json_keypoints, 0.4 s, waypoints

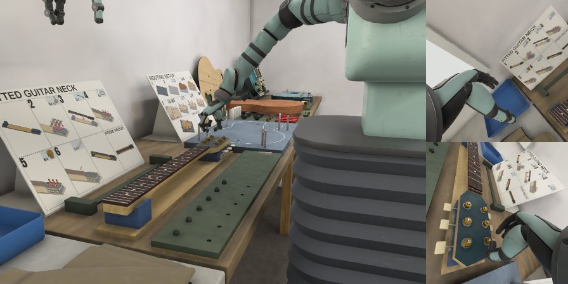R 487 -365 67, 0 1 -100, 67 74 0, 10, tips 14 22 91, 15 54 91, 6 37 62. L 501 254 389, 0 0 -100, -100 0 0, 70, tips 12 2 105, 18 -80 105, 3 -81 105. Base. Camera 77 774 329, 32 -92 -24, -94 -33 0
{"right": {"points": [487.4, -365.7, 187.0, 477.2, -376.4, 66.9, 497.6, -353.8, 67.1], "thumb": [14.3, 22.4, 90.9], "index": [15.0, 54.0, 91.4], "middle": [5.5, 36.9, 62.0]}, "left": {"points": [500.7, 253.7, 509.4, 456.3, 253.7, 389.2, 546.1, 253.5, 389.6], "thumb": [12.2, 2.0, 104.7], "index": [17.5, -80.2, 105.3], "middle": [3.4, -80.6, 105.4]}, "base": [0.0, 0.0, 0.000]}

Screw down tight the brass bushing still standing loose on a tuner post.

{"right": {"points": [487.5, -365.9, 186.9, 478.3, -375.5, 66.9, 496.7, -355.2, 67.0], "thumb": [14.4, 24.0, 90.2], "index": [15.0, 52.9, 91.4], "middle": [5.5, 36.9, 63.0]}, "left": {"points": [500.8, 254.0, 509.3, 456.4, 253.9, 389.1, 546.2, 253.7, 389.5], "thumb": [12.3, 2.0, 104.8], "index": [17.5, -80.3, 105.3], "middle": [3.4, -80.8, 105.4]}}
